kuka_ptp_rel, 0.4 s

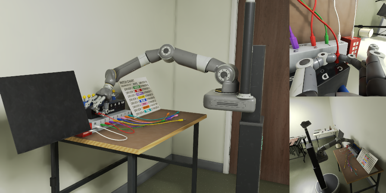R joints 6 68 21 54 2 65 -109, 811 196 107, 8 58 -81, 12 80 58, 5, tips 0 -16 157, 30 102 174, 0 12 160, -30 94 176. Torso joints 787. Base. Camera -201 1986 545, 36 -92 -16, -93 -37 1

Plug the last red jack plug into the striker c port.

PTP_REL {A1 -0.87, A2 2.46, A3 -0.60, A4 -5.23, A5 -1.30, A6 3.19, A7 -0.28}
GRIP(0.0)
